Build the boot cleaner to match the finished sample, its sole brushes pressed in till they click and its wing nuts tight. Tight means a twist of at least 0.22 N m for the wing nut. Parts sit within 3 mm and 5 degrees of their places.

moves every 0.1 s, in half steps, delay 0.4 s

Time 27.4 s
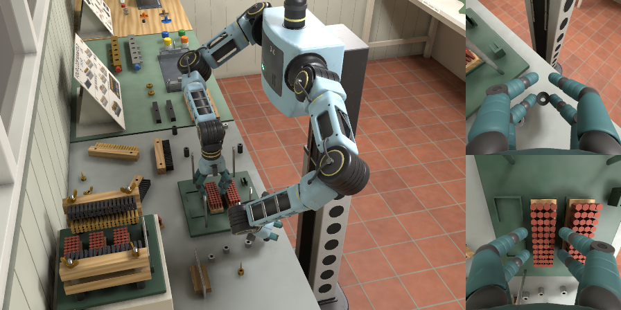C536 R478758565500600500597500525042t519471631i519529631m481529631r481471631e463687639 L520758523536571560586500448013t519514631i519486631m481483632r481516632e557669476

Lr500496499
hold
Lm500504498
Lr500496498
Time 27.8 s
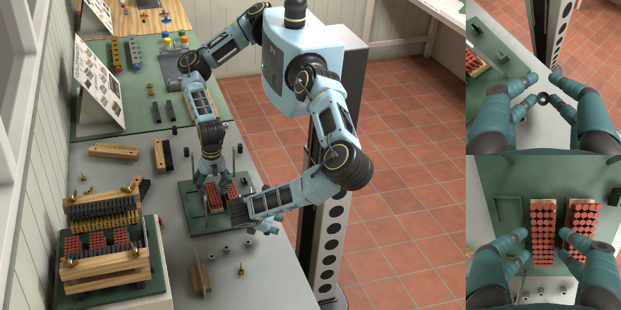C536 R478758565500600500597500525042t519471631i519529631m481530631r481471631e463687639 L520753523536571560586500448013t519514631i519486631m481484632r481516632e558666476

R500498506 Lm500505498
hold
hold
R502500502
R502500502 Lr500495499
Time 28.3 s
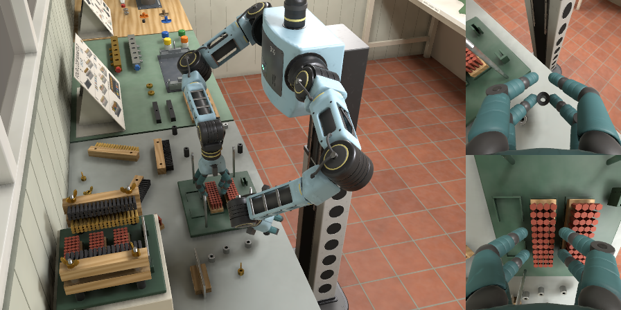C536 R478758565500600500597500525042t519471631i519529631m481530631r481471631e463687639 L520753523536571561586500448013t519514631i519486631m481484631r481516632e558666476

Lm500506499
Lr500495498
R502486508502504502500t500503499i500497500m500495499r500503500 L492488504500506500500
R504462516506508502500t500510498i500486497m500484496r500514497 L478470508500516500500m500506498r500494498
R504438540512514502500t500504500i500495500m500494499r500505500 L458448518500530500500
R504424574520520504500t500511498i500484496m500484496r500516496 L442430530500542500500
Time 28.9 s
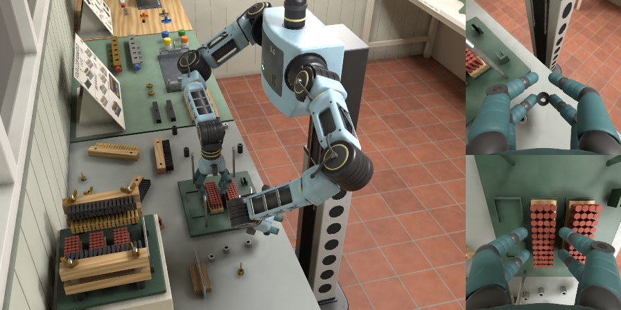C536 R478758566500600500597500525042t519471631i519529631m481530631r481471631e463687639 L520753523536571561586500448013t519514631i519486631m481484631r481516631e558666476

R502424610526524504500t500497501i500504502m500505502r500496502 L436416546500550500500
R497432634528526504500m500507502 L440408562498552500500
R489446648528528502500 L452410572498550500500m500506497
R481462656530528500500e482464598 L468418576500546500500r500493498
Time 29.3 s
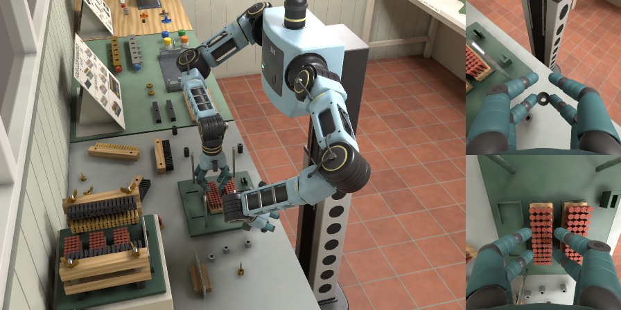C536 R478754567500600502597500523030t519477630i519522630m481521630r481478630e461685640 L518750524540571559583500444013t519515631i519485631m481485632r481516631e556668476

R475474658530528498500i500502500r500498500e486452602 L484432570500536500500
R467484658530526498500e494452606 L496452558500522500500e448514518
R459494656530526498500 L502470540e466502510
R453502654530528496500 L504486524r500493498
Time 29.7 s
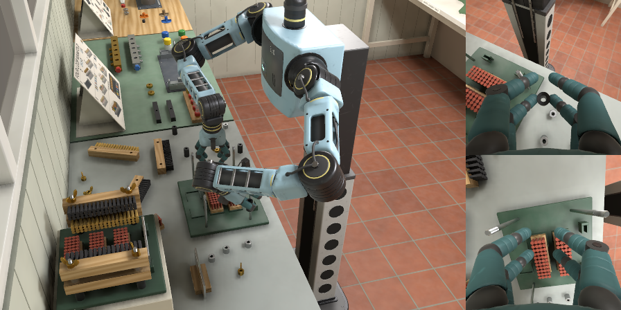C536 R478741588498599517600500507032t519475631i519524631m481524631r481476631e457680652 L507735532556571543562500421013t519515631i519485631m481485631r481516631e544676478

R445510652530528494500 Lm500507498
R437518650528528494500 L502498504
R429524646528526494500
R425530642528526494500
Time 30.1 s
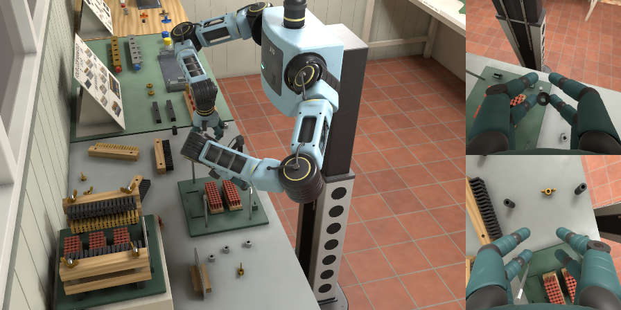C536 R472738615502595532600500491035t519475631i519525631m481525631r481475631e456673671 L505726542562571533548500412013t519515631i519485631m481485631r481515631e534679481

R419538636528526492500 Lr500492498
R413544630528526492500
R413548618526526492500 Lr500492497
R420548604524524492500 Lm500508498
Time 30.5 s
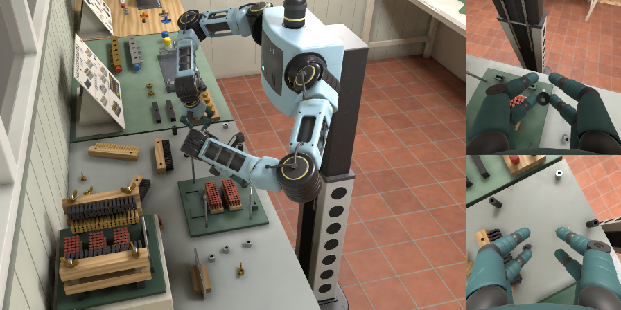C536 R462740639512589545597499475035t519475631i519526631m481525631r481475631e461670688 L505725543562571534548500412013t519515631i519485631m481485631r481515631e534679481

R434546580520522492500
R450540556518518492500
R470530534514514496500
R486516516 Lm500509497
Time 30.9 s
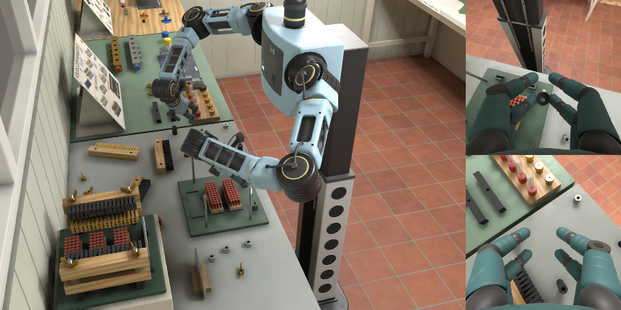C536 R448747661525580555592499460035t519475631i519526631m481525631r481475631e464670693 L505725543562571534548500412013t519515631i519485631m481484631r481515632e534679481

R496506506
hold
hold
R502500500500500500500
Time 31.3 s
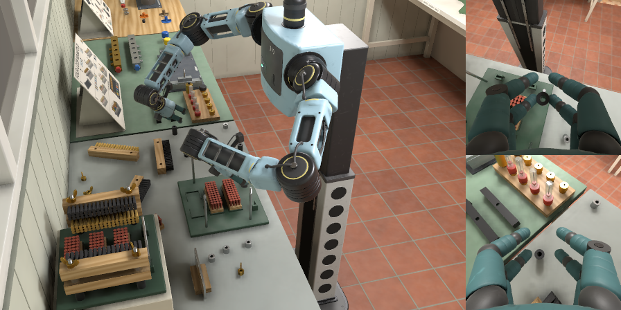C536 R438754672536572560586499449035t519475631i519526631m481525631r481475631e462673688 L505725543562571534548500412013t519515631i519485631m481484632r481515631e534679481

Lm500509497
hold
Lm500510496
R502498502
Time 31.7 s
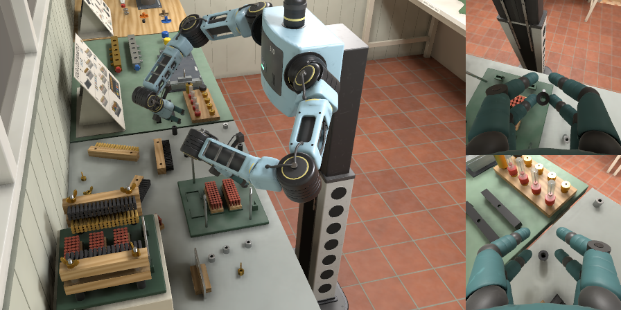C536 R437755673536571560586500448035t519475631i519526631m481525631r481475631e461674687 L505725543562571534548500412013t519515631i519485631m481484632r481515631e534679481

hold
hold
L502500498
hold
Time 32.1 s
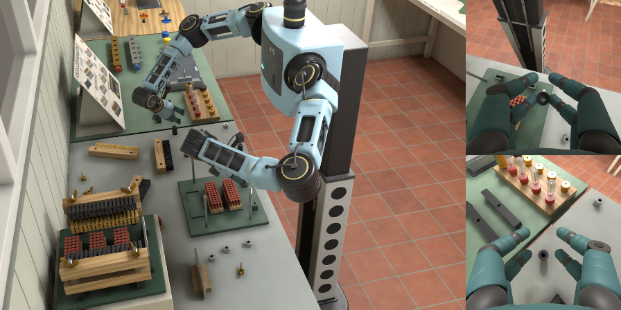C536 R437755673536571560586500448035t519475631i519526631m481525631r481475631e461674686 L505725543562571534548500412013t519515631i519485631m481485631r481515631e534679481

hold
hold
hold
R502516502 L522504510r500491496
R504534502 L538510518
